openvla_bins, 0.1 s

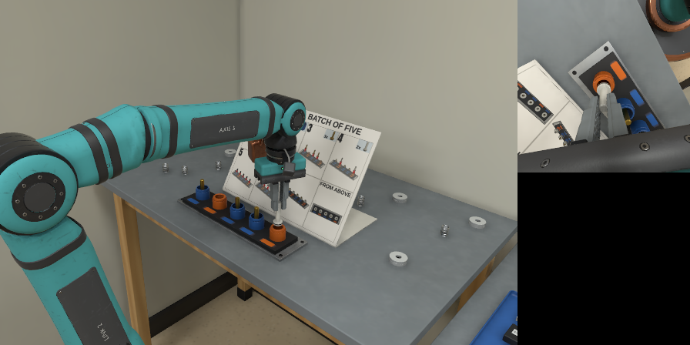R 48 76 1113, -2 90 44, -92 16 -36, 11. Base. Camera 664, 1 -90 -43

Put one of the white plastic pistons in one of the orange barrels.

128 133 130 128 128 128 14 128 128 128
